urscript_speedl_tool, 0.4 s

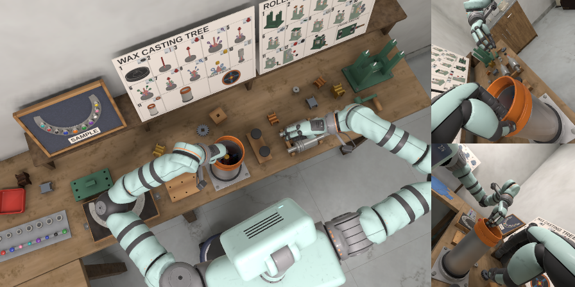R 232 1116 347, -49 87 -7, -87 -50 -1, 18, tips 13 24 104, 18 55 105, 4 55 105. L 0 1132 285, -5 100 -1, -83 -5 -56, 0, tips 13 -30 104, 18 -41 105, 3 -42 106. Base. Camera 1337, 0 96 28, 100 0 0

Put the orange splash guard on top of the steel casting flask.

speedl(in_tool([0.000, 0.000, 0.000, 0.00, 0.00, 0.00]), a=5) # right
rq_move(198) # right
set_thumb([0.000, 0.000, 0.000]) # right
set_index([0.000, 0.000, 0.000]) # right
set_middle([0.000, 0.000, 0.000]) # right
speedl(in_tool([0.001, 0.008, 0.018, 0.16, -0.01, 0.00]), a=5) # left
rq_move(255) # left
set_thumb([0.000, 0.000, 0.000]) # left
set_index([0.000, 0.000, 0.000]) # left
set_middle([0.000, 0.000, 0.000]) # left
set_base([0.000, 0.000, 0.000])
